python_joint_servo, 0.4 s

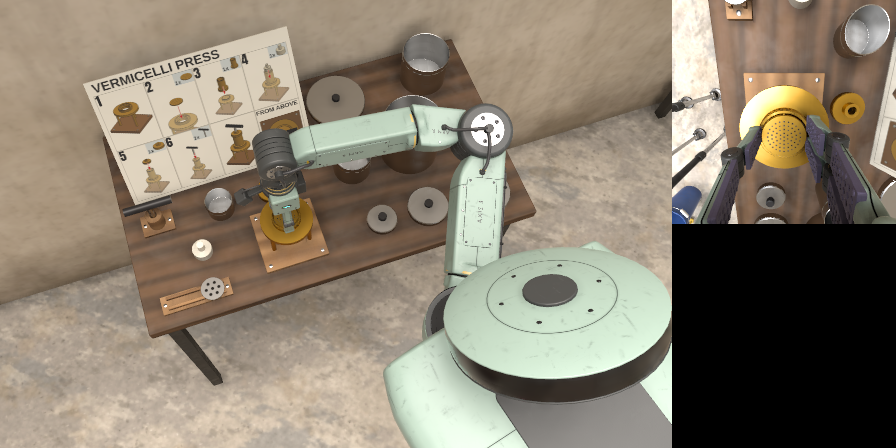R joints 44 107 -80 115 -70 91 -5, 635 119 125, 0 0 -100, 98 -21 0, 49. Torso joints 580. Base. Camera 83 326 1419, 34 -20 -92, -51 -86 0
arm.servo_j([0.772, 1.870, -1.398, 2.010, -1.230, 1.594, -0.089])
arm.gripper.move(0.049)
torso.move(0.580)
base.move(0.000, 0.000, 0.000)

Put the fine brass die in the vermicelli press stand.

arm.servo_j([0.773, 1.870, -1.397, 2.010, -1.230, 1.594, -0.089])
arm.gripper.move(0.064)
